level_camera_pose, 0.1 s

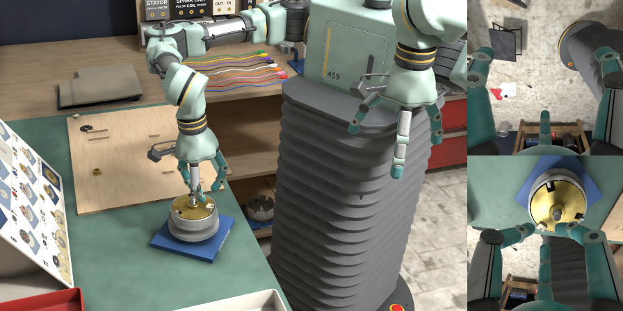R -52 682 918, 13 99 -4, 13 2 99, 34, tips 0 -25 146, 22 12 147, -21 12 146. L 287 468 769, 0 100 0, -73 0 68, 142, tips 0 82 147, 71 -41 147, -71 -41 147. Base. Camera 1601, 1 54 84, 100 -2 0
R487670480513599496513502599034t500500500i500500500m500500500 L572617442500600500427500568142t500500500i500500500m500500500 B500500500

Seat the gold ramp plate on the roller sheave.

R486670480510599497458507591040t500498500i503502500m497501500
